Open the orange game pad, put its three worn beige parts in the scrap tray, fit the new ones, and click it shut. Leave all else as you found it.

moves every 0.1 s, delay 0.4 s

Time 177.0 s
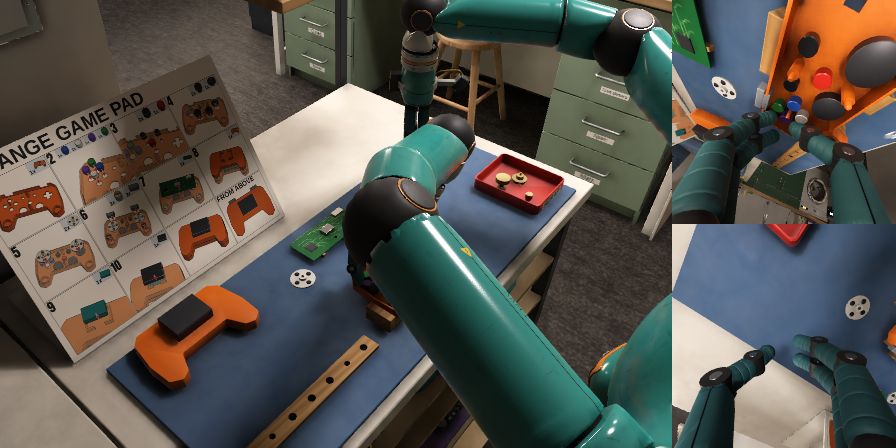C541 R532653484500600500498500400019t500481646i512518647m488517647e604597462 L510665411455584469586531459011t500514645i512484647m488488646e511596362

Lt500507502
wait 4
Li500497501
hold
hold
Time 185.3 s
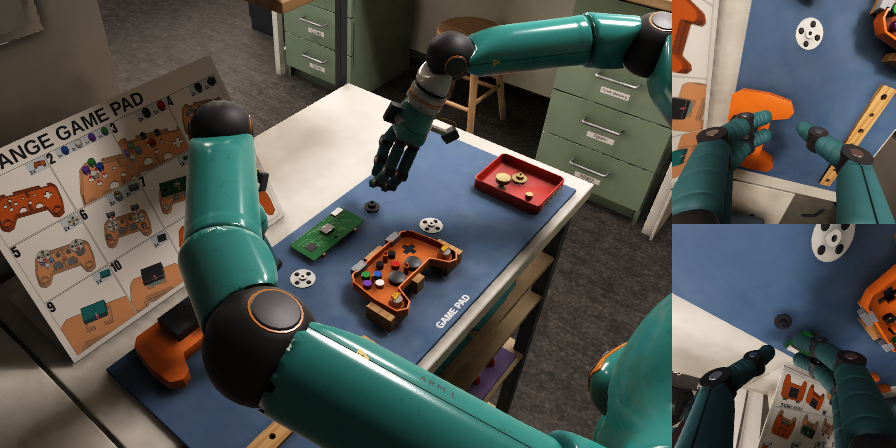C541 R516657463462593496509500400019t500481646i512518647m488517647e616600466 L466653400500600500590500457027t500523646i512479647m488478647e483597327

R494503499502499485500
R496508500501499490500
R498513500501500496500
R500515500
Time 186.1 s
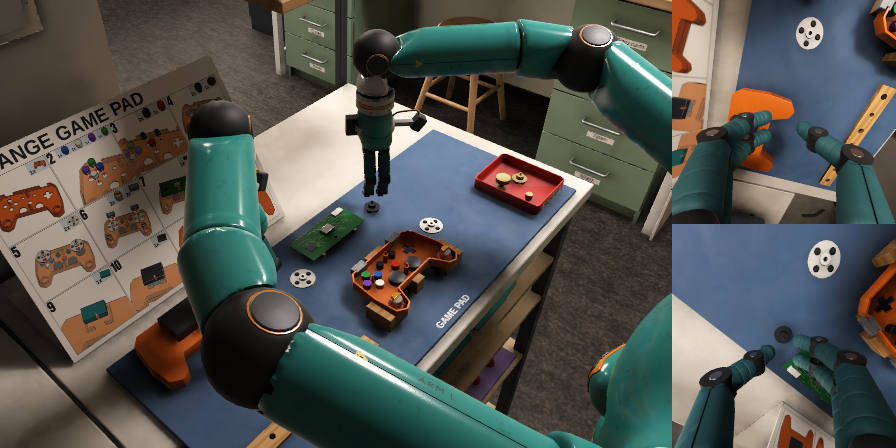C541 R513661463501600500511500401019t500481646i512518647m488517647e588600455 L465652400500600500590500457027t500523646i512479647m488478647e483597327

hold
hold
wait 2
R501505501
R501511501
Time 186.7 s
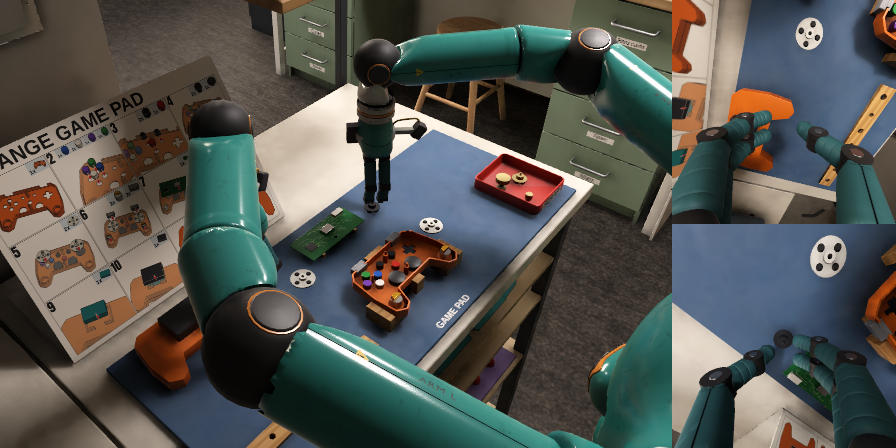C541 R514664463501600500511500401019t500481646i512518647m488517647e588601456 L466652400500600500590500457027t500523646i512479647m488478647e483597327

R501514501
R501513500
R500509500
R500506500
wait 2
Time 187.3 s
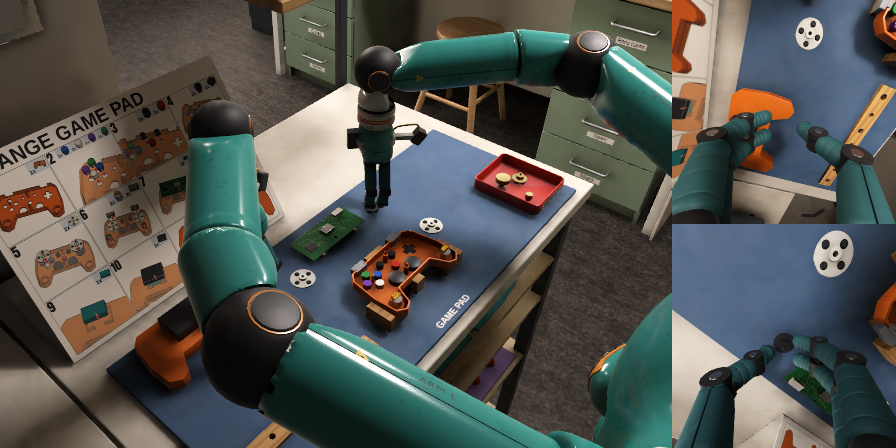C541 R514668463500600500511500401019t500481646i512518647m488517647e588603456 L466652400500600500590500457027t500523646i512479647m488478647e483597327

hold
hold
hold
R500501500t500506499i500494499m500495500
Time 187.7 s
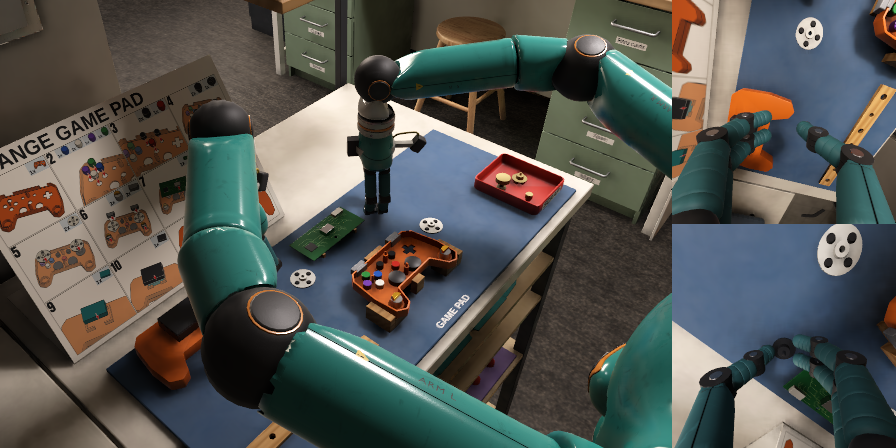C541 R514671463500600500511500401019t500481646i512518647m488517647e588604457 L466652400500600500590500457027t500523646i512479647m488478647e483597327

hold
Rt500506500i500494500m500495500
Rt500502499i500498499m500498499
Rt500505498i500497498m500496498
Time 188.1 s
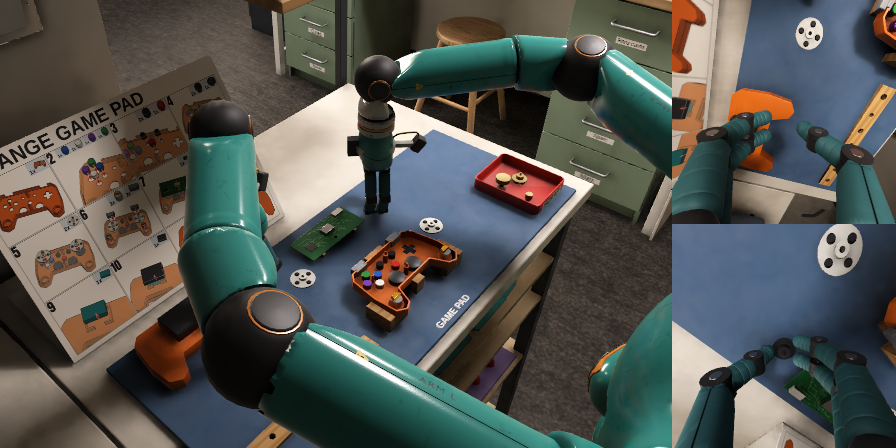C541 R514671463500600500511500401019t500481646i512518647m488517647e588604457 L466652400500600500590500457027t500523646i512479647m488478647e483597327

R500501500i500497498
Rt500504499i500497499m500496499
hold
hold
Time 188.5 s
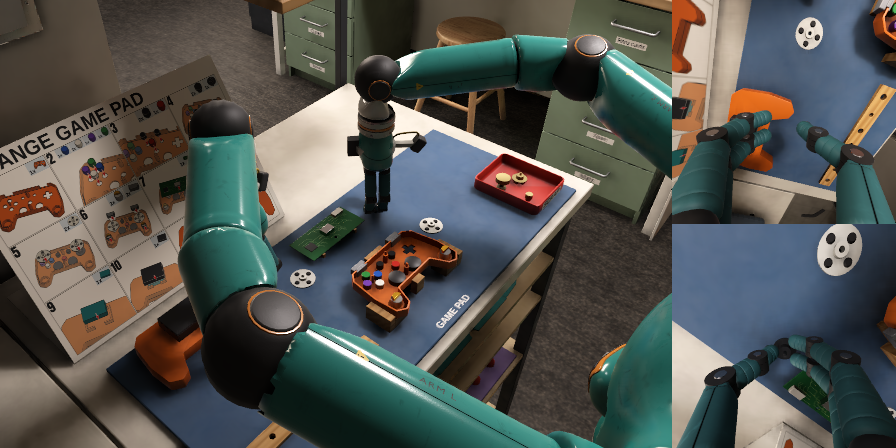C541 R514671463500600500511500401011t500486646i512513647m488514647e588604457 L466652400500600500590500457027t500523646i512479647m488478647e483597327

R500494500m500497499 L500500500500494500500
R500487499 L500501500500486500500
R500477499 L500501500500477500500
R500469499 L500501500500468500500
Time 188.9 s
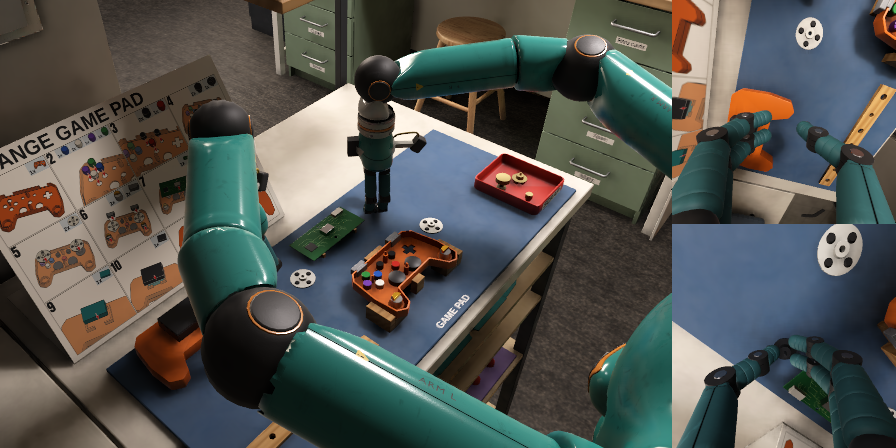C541 R514671463500600500511500401010t500487645i512513646m488514647e588604457 L466652400500600500590500457027t500523646i512479647m488478647e483597327

R502467494500501500500 L500500500500462500500e502494500
R506471485500502500500 L500500499500458500500
R512481472500503500500 L500500500500456500500
R518493460500504500500 L500501500500455500500
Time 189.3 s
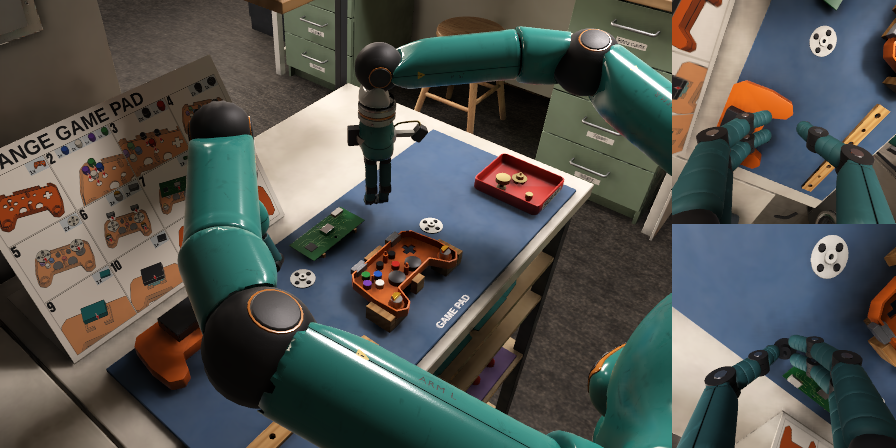C541 R514663463500600500511500401010t500487645i512513646m488514647e589602456 L466652400500600500598500482027t500523646i512479647m488478647e483597327

R521498454500505500500 L500499500500455500500
R522501454499506499500 L501500499500456500500
R518507460499505499500m500496499 L501500499500460500500e502494499
R514514469499503500500t500504499i500496499e505497501 L500500500500464500500
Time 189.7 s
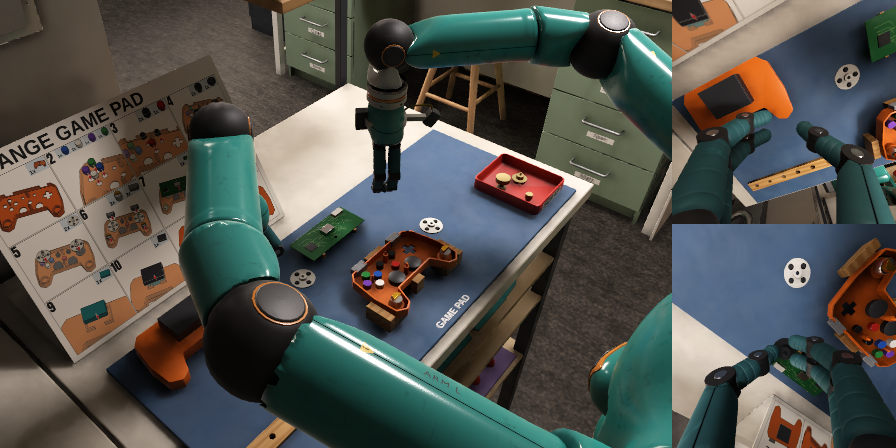C541 R518653454500600500507500400010t500487645i512513646m488514647e592595456 L466653400500600500590500544027t500523646i512479647m488478647e483595327

R507521482499502500500t500503499i500497499 L500500500500473500500
R502523493m500497499 L500500500500483500500
R499520498 L499501500500491500500
R499512500
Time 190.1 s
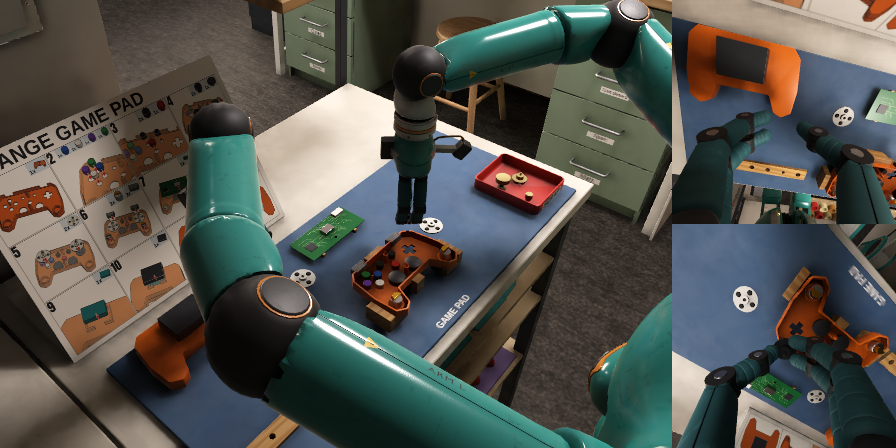C541 R526655435500600500500500400010t500487645i512513646m488514647e597591458 L466653399500600500546500589027t500523646i512479647m488478647e484593327

R500505500
hold
hold
hold
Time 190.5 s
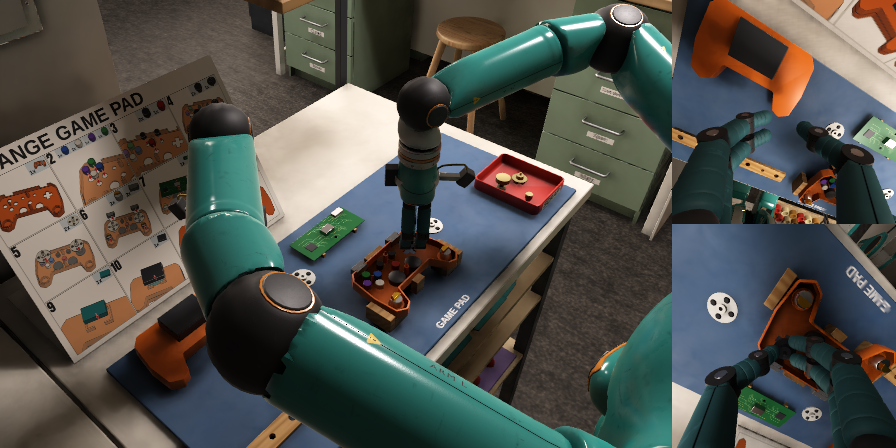C541 R527664432500600500499500400010t500487645i512513647m488514647e597593458 L466653399500600500525500597027t500523646i512479647m488478647e484592327

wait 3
R500502501
R501505501501500500500
R501505501
R500504500
hold
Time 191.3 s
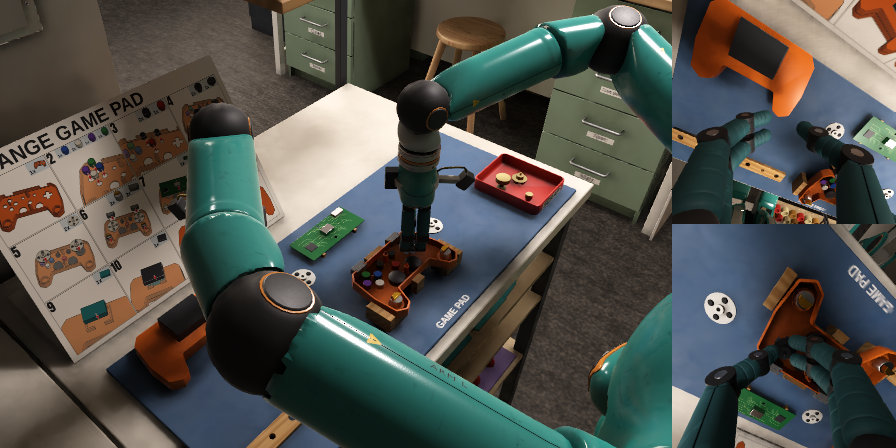C541 R527664432500600500499500400010t500487645i512513647m488514647e597594458 L466653399500600500525500597027t500523646i512479647m488478647e484592327

hold
hold
Rt500502499i500498499
Rt500500499i500500499m500499499
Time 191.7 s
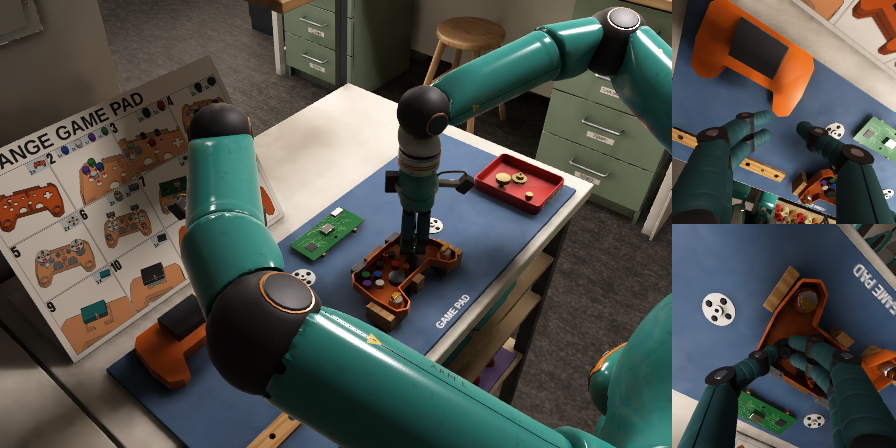C541 R527666432500600500499500400010t500487645i512513647m488514647e596595458 L466653399500600500525500597027t500523646i512479647m488478647e484592327

Rt500497500i500502500m500501500
Rt500496500i500503500m500502500
Rm500502500
hold
R500497500
R501492500
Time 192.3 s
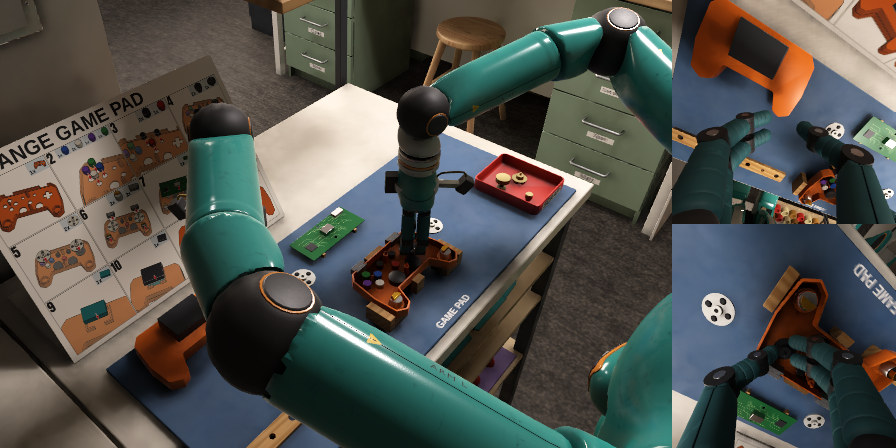C541 R527666432500600500499500400011t500486645i512514646m488514647e596595458 L466653399500600500525500597027t500523646i512479647m488478647e484592327

R501485501500499500500
R501477503
R505476510500497500500
R512483518499494500500
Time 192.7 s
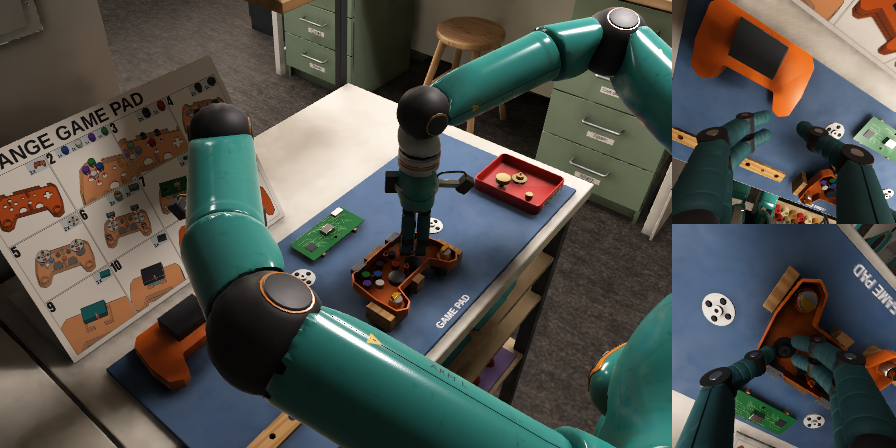C541 R527666432500600500499500400016t500483645i512516646m488516647e596595458 L466653399500600500525500597027t500523646i512479647m488478647e484592327

R518491528500492500500
R520496534500490500500
R519503532500491500500
R514513525500493500500e516505506
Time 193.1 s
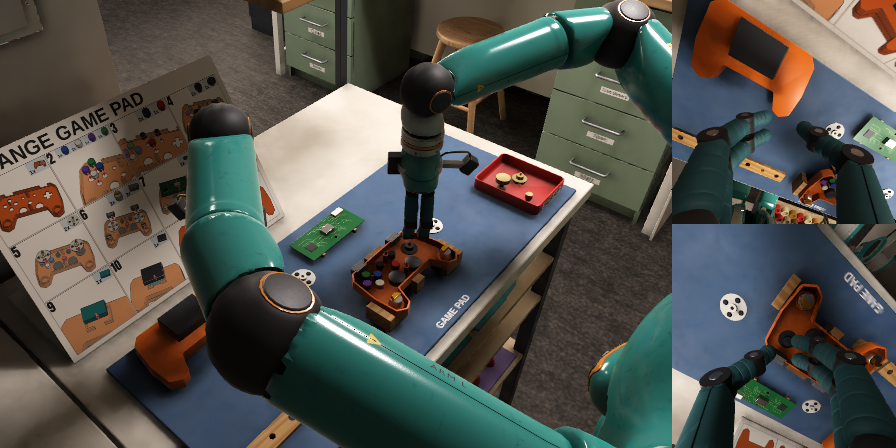C541 R529657434500600500501500400016t500483645i512516646m488516647e599592458 L466653399500600500525500597027t500523646i512479647m488478647e484592327

R508520515500495499500
R503522506
R501520501
R500515501
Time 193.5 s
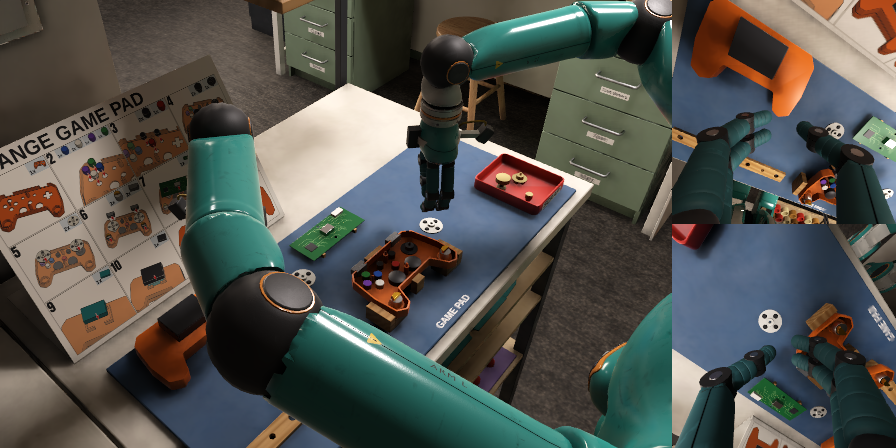C541 R537655447500600500514500401016t500482645i512516646m488516647e610593463 L466653399500600500525500597027t500523646i512479647m488478647e484592327

R499509501
R500504500
hold
hold
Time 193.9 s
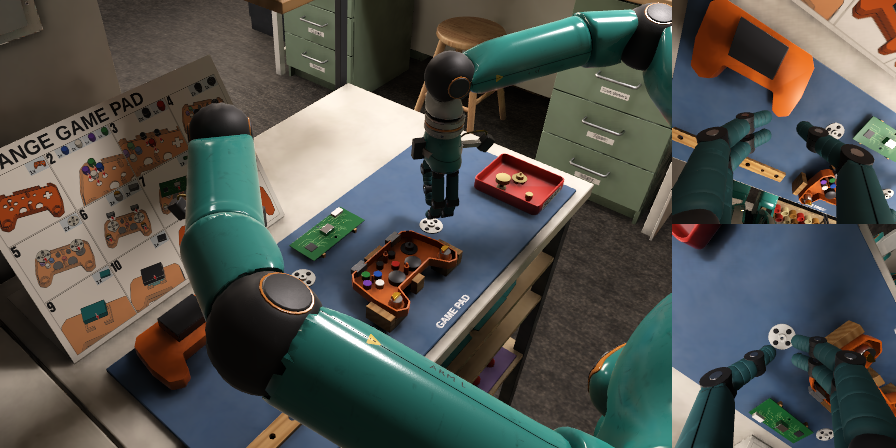C541 R539664451501600500519500402016t500482645i512516646m488516647e612596464 L466653399500600500525500597027t500523646i512479647m488478647e484592327

hold
hold
hold
hold
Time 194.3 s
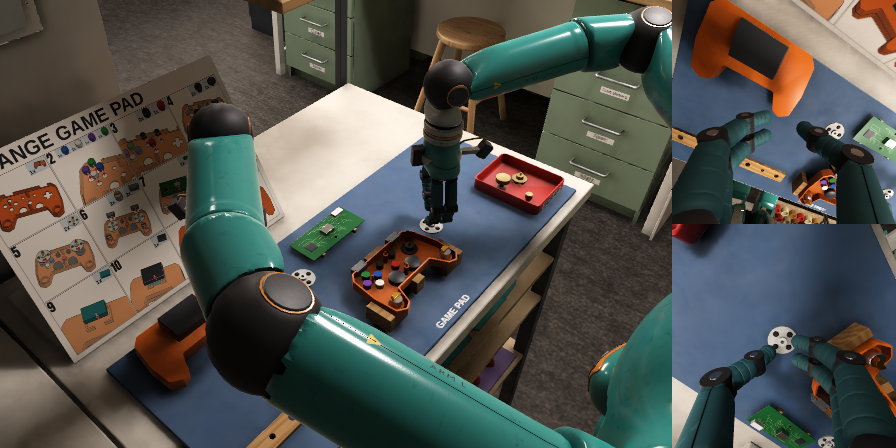C541 R539667452501600500519500402016t500482645i512516646m488516647e612597464 L466653399500600500525500597027t500523646i512479647m488478647e484592327

R500504500t500495500i500505500m500506500
R501508500500500501500
R501510500i500505500m500505500
R501510501
R500508500
R500505500
R500502500
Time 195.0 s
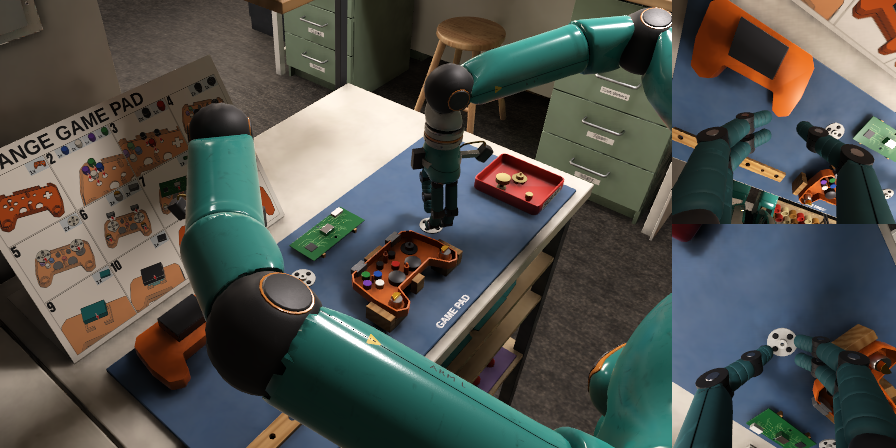C541 R539669452500600500518500402024t500479645i512520646m488520647e612598464 L466653399500600500525500597027t500523646i512479647m488478647e484592327

hold
hold
Rt500504500i500496500m500496500
Rt500505500i500495500m500495500
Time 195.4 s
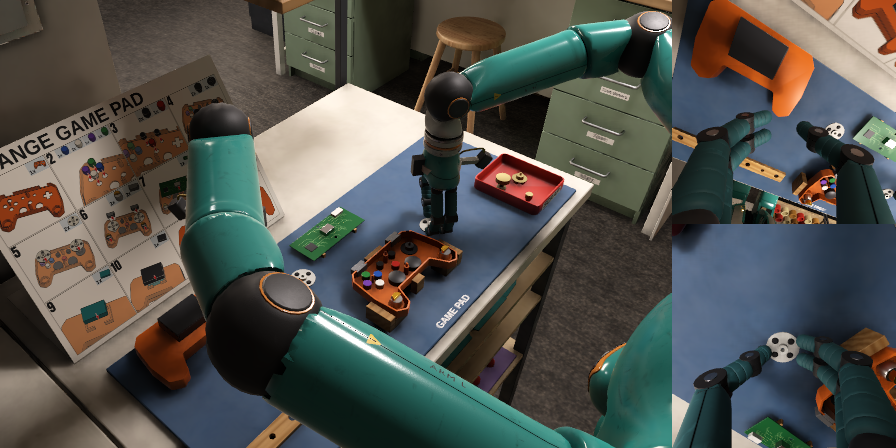C541 R539672452500600500518500402027t500478645i512522646m488522647e612599465 L466653399500600500525500597027t500523646i512479647m488478647e484592327

Rm500495500
Rt500501500i500499500m500499500
Rt500504499i500498499m500497499
Rt500503499
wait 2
